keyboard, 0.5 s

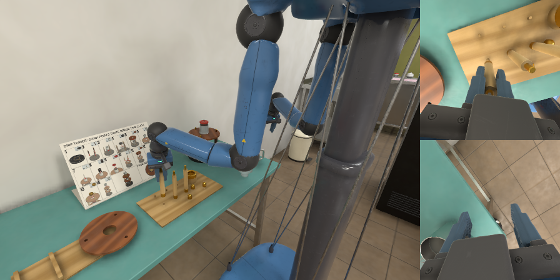R 363 496 1259, -9 97 24, 93 0 36, 65. L -198 513 758, -6 98 18, 95 0 31, 19. Base. Camera 662, 0 41 91, 100 -1 0

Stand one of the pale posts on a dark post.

L> a5 r58 w72 i2 x18
